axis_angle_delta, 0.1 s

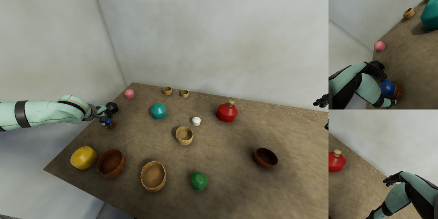R 478 -354 200, 0 1 -100, 93 -38 0, 81, tips 13 -10 103, 18 89 104, 3 89 105. L 465 370 40, 2 1 -100, -96 -27 -2, 46, tips 13 -10 105, 20 -68 106, 5 -68 105. Base. Head 12 32. Camera 192 19 435, 69 18 -70, 20 -98 -4

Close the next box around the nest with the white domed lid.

right position: 0.0 0.0 0.0; thumb: 0.0 0.0 0.0
left position: 0.0 0.0 0.0; gripper: 5.0; thumb: 0.0 0.2 0.0; index: 0.0 -0.2 0.0; middle: 0.0 -0.2 0.0
base: 0.0 0.0 0.0
head: 0.1 0.1
